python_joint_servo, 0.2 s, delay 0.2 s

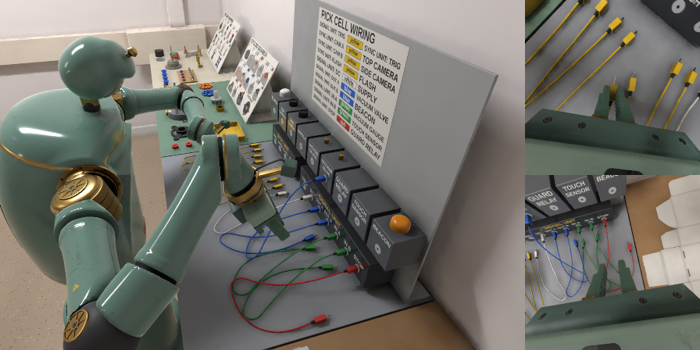R joints 118 84 -73 126 127 -113 79, 454 -379 257, 50 0 -87, 0 -100 0, 22. L joints 86 40 -87 132 96 -133 161, 466 176 39, 46 21 -86, 42 -91 0, 12. Torso joints 228. Camera 281 -844 742, 23 78 -58, 96 -29 0
right.servo_j([2.063, 1.470, -1.276, 2.208, 2.225, -1.980, 1.384])
right.gripper.move(0.022)
left.servo_j([1.500, 0.700, -1.510, 2.299, 1.681, -2.325, 2.801])
left.gripper.move(0.012)
torso.move(0.228)

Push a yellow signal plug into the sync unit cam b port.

right.servo_j([2.064, 1.471, -1.275, 2.207, 2.227, -1.981, 1.385])
left.servo_j([1.380, 0.789, -1.268, 2.123, 1.485, -2.046, 2.119])
left.gripper.move(0.000)
